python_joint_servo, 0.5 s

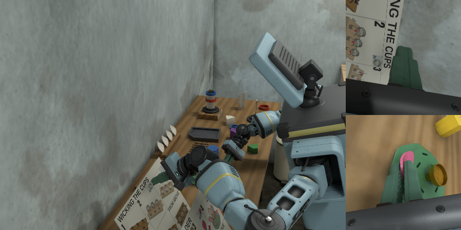R joints 32 69 -41 104 -54 40 -141, 417 -276 63, 28 80 -52, 62 26 74, 5. L joints 92 75 -63 127 -128 64 -37, 531 333 341, 82 -8 -57, 57 -4 82, 0. Torso joints 471. Base. Camera 92 1426 1096, 30 -87 -40, -95 -31 -2
right.servo_j([0.555, 1.205, -0.717, 1.810, -0.951, 0.702, -2.470])
right.gripper.move(0.005)
left.servo_j([1.602, 1.305, -1.093, 2.221, -2.232, 1.120, -0.650])
left.gripper.move(0.000)
torso.move(0.471)
base.move(0.000, 0.000, 0.000)

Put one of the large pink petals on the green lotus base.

right.servo_j([0.552, 1.208, -0.715, 1.811, -0.948, 0.702, -2.471])
right.gripper.move(0.026)
